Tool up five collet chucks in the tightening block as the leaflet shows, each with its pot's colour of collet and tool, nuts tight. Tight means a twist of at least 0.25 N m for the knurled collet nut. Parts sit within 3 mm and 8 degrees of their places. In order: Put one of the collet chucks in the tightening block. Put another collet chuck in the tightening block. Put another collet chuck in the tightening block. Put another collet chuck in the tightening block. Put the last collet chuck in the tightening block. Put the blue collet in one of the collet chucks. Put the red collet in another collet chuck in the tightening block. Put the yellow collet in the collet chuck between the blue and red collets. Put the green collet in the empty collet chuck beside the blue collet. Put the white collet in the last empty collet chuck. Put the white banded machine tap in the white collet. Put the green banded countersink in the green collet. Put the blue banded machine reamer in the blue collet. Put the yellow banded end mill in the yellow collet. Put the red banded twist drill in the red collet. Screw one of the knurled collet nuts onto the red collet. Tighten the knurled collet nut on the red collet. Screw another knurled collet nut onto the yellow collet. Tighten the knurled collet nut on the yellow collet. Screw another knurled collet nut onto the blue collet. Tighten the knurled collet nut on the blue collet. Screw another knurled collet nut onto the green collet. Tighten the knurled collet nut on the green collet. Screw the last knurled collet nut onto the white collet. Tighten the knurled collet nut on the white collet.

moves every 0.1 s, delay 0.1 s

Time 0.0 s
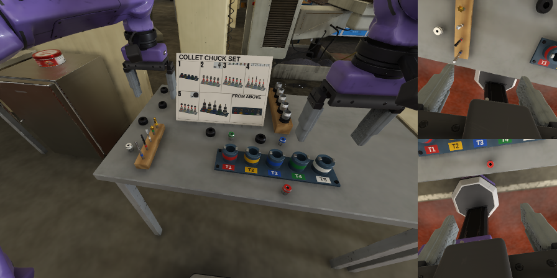C544 R555553306499600499599501488094e602517239 L461562360499600498599500490094e429514282 E506545

hold
E497510
E491534
E484562
E479579
E480575
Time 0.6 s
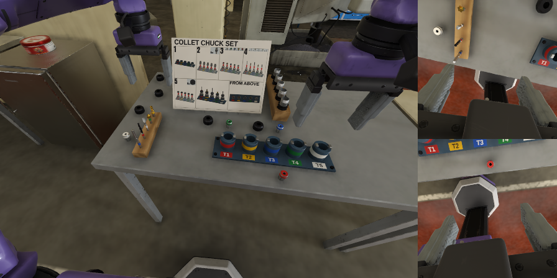C550 R553551309499600499600501490094e602515243 L458560361499600498600500492094e428512282 E504551

E486551
hold
hold
hold
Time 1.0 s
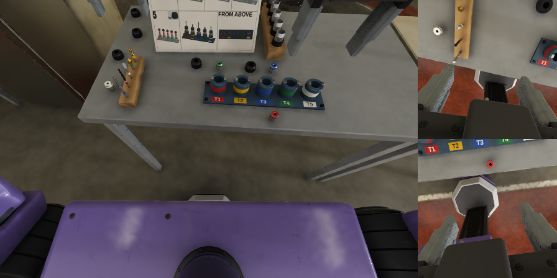C564 R548547317499600499600501497094e601511254 L449556362500600498600500499094e425508281 E500565

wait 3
E497499
E481492
E451480
E415465
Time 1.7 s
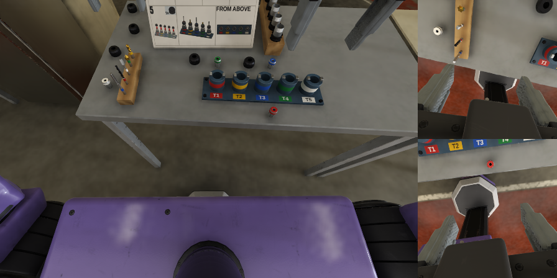C565 R546547318499600499600501499094e601511257 L446556361500600498600500501094e424508280 E499565

E385453
E368446
E368446
E384452
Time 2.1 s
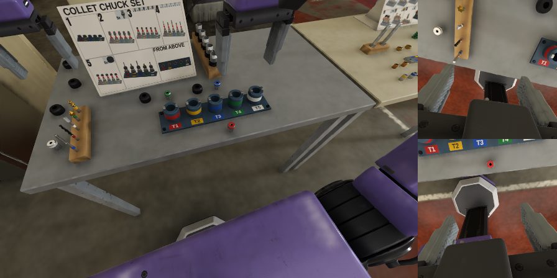C556 R511549328499600499593501538094e585514292 L402558329500600498592500540094e413510246 E476556

E416465
hold
hold
hold
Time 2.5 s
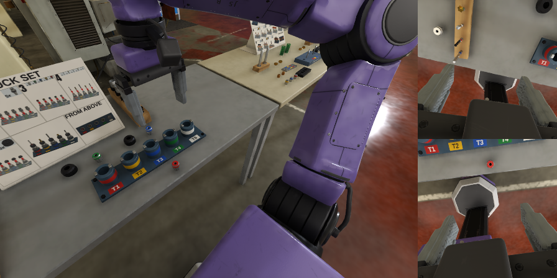C546 R474552324500600499571501570094e556516319 L373561284501600498570500571094e414513210 E454547

hold
hold
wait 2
E506500
E527502
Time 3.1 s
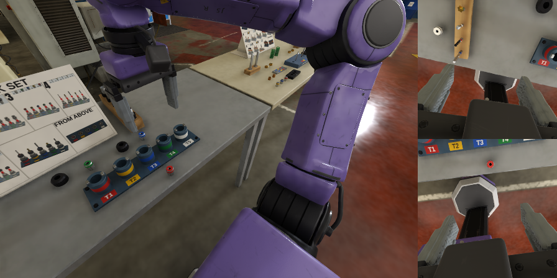C545 R470553322500600499568501573094e552517321 L371561278501600498567500575094e415514206 E451546

E560504
E595506
E621507
E633508
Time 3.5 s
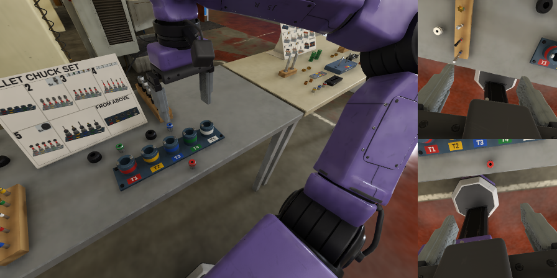C546 R493552326500600499584501555094e572516305 L386561307501600498583500556094e412513227 E465547

E629507
E608506
E573504
hold
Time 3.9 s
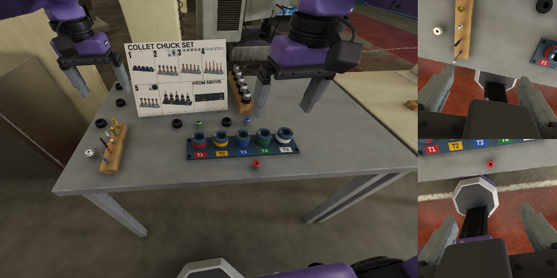C548 R540552316499600499600501507094e599516259 L437561352500600498600500509094e421513270 E495548

hold
hold
hold
hold
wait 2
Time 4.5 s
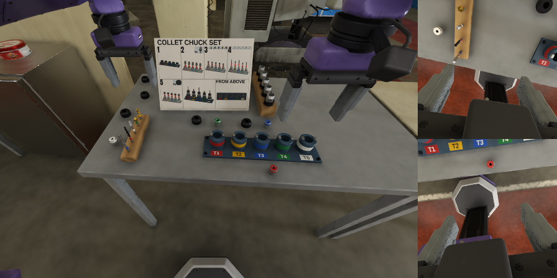C548 R548552312499600499600501498094e601516250 L449560357500600498600500500094e425513276 E500549

R500497500 L500497500
R500491500e500491500 L500491500e500491500
R500482500e500482500 L500482500e500482500
R500472500e499473500 L500472500e500474500
R500466499e498469499 L500466499e501471500
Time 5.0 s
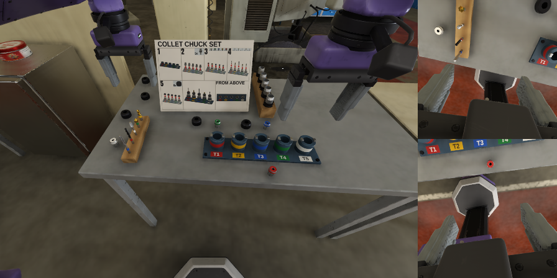C548 R548551312499600499600501498094e601517250 L449560357500600498600500500094e425514276 E500549

R500465499e498469499 L500465499e501471500
R500468500e499470499 L500468500e501471500
R500471500e500471500 L500470500e501471500
R500472500e500471500 L500472500e500471500
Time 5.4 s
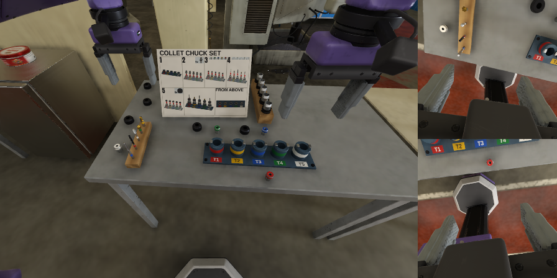C548 R548550312499600499600501498094e600516250 L449559357500600498600500499094e425514277 E500549

R500472500e500471500 L500472500e500471500
R500472500e501472500 L500473500e499471500
R500477500e503473501 L500477500e498471500
R500485500e503481501 L500485500e498479500
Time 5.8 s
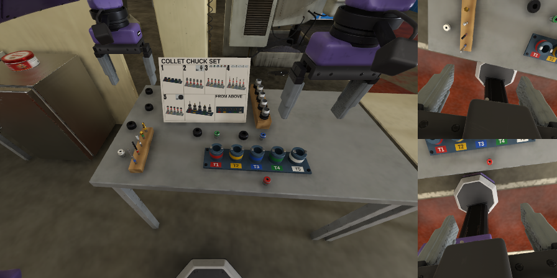C548 R548550312499600499600501498094e600516250 L449559357500600498600500500094e425514276 E500549

hold
R500498500
hold
hold
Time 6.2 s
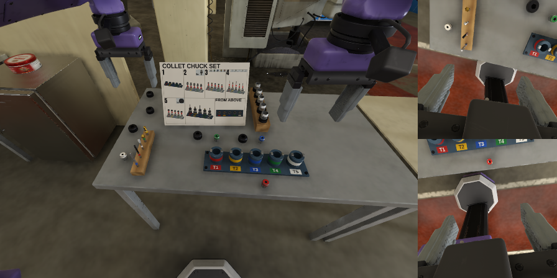C548 R548552312499600499600501498094e601516250 L449561357499600498600501499094e424513277 E500549

hold
B500500498
B500500492
B500500483
B500500473
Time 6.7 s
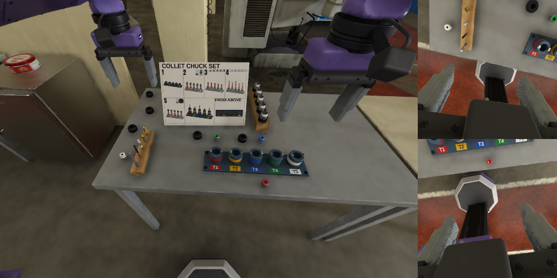C548 R548552312499600499600501498094e601516249 L449561357500600498600500500094e425513277 E500549

L502500500 B500500463
R502500499 B500500453
L502500500 B500500445
B500500438
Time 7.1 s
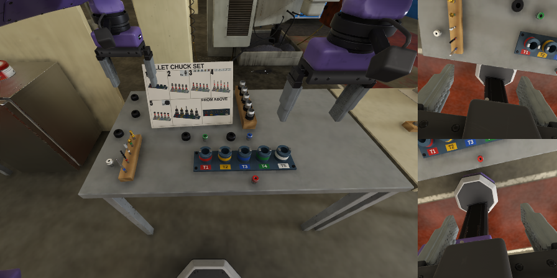C548 R548552312499600499600501498094e601516250 L449561357500600498600500500094e425513276 E500549

B500500431
L501499500 B500500425
R501499499 B500500420
B500500417
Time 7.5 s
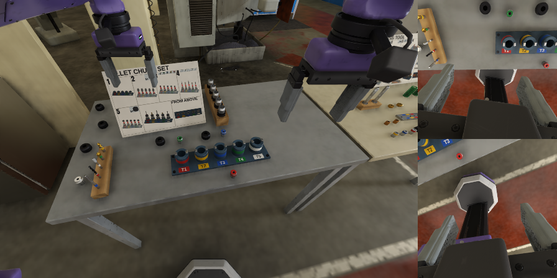C548 R548552312499600499600501498094e601516250 L449561357500600498600500500094e425513277 E500549

B500500414
L501500499 B500500413
B500500413
B500500414
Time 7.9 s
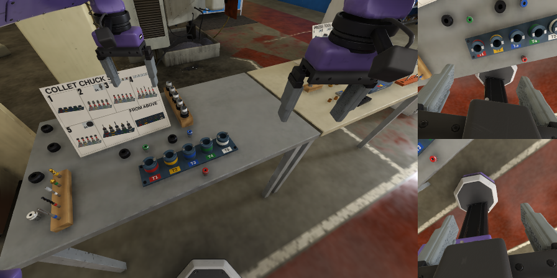C548 R548552312499600499600501498094e601516249 L449561357500600498600500500094e425513277 E500549

R500500500 B500500416
B500500419
B500500423
B500500429
